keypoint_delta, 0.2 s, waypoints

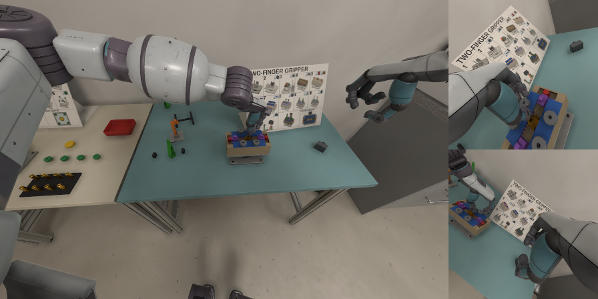R 382 260 347, 1 100 0, -26 0 97, 13, tips 24 34 133, 26 82 135, 9 54 93. L 121 428 467, 2 100 0, -56 1 -83, 27, tips 22 -34 153, 34 -81 155, 9 -82 154. Base. Head 11 51. Camera 560, 0 77 63, 100 0 0

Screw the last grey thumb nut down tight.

R501500500501501496499501504t500500500i499501500m500500500 L503500498518500501477500508t500499500i500500500m500500500 B500500500
